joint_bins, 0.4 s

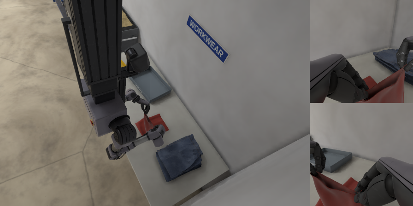R joints -13 -9 119 36 -72 -10, 389 -80 988, -5 60 -80, 96 25 13, 0, tips 15 39 125, 21 52 126, 5 51 127, -11 47 122, -28 48 109. L joints -14 -8 119 36 -71 -10, 389 82 986, -5 -60 -80, -96 26 -13, 0, tips 14 -40 125, 21 -50 126, 5 -49 126, -11 -47 122, -28 -48 109. Torso joints 626. Base. Camera -171 -625 2415, 39 44 -81, 87 -48 16

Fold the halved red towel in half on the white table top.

130 128 125 127 129 128 0 128 128 128 128 128 128 128 128 128 128 128 128 128 128 128 130 127 124 126 129 128 0 128 128 128 128 128 128 128 128 128 128 128 128 128 128 128 128 128 128 128
